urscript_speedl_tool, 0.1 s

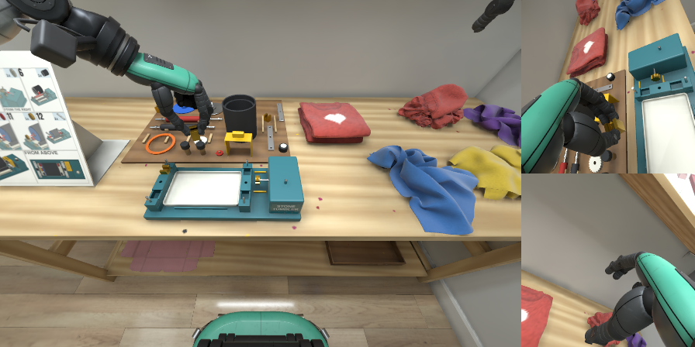R 326 21 370, 9 86 50, 15 -50 85, 86, tips 15 -4 125, 24 97 126, 6 97 126, -10 40 66, -21 39 59. L -137 212 303, 3 100 0, -92 3 -40, 10, tips 15 -33 124, 23 -58 126, 6 -59 125, -11 -42 56, -22 -42 51. Base. Head 0 34. Camera 373, 0 76 65, 100 0 0

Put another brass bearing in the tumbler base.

speedl(in_tool([0.000, 0.000, 0.000, 0.00, 0.00, 0.00]), a=5) # right
rq_move(25) # right
set_thumb([0.000, 0.000, 0.000]) # right
set_index([0.000, 0.000, 0.000]) # right
set_middle([0.000, 0.000, 0.000]) # right
set_ring([0.000, 0.000, 0.000]) # right
set_little([0.000, 0.000, 0.000]) # right
speedl(in_tool([0.091, 0.193, 0.061, 0.05, 0.08, 0.63]), a=5) # left
rq_move(255) # left
set_thumb([0.000, 0.000, 0.000]) # left
set_index([0.000, 0.000, 0.000]) # left
set_middle([0.000, 0.000, 0.000]) # left
set_ring([0.000, 0.000, 0.000]) # left
set_little([0.000, 0.000, 0.000]) # left
set_base([0.000, 0.000, 0.00])
set_head([0.00, 0.00])
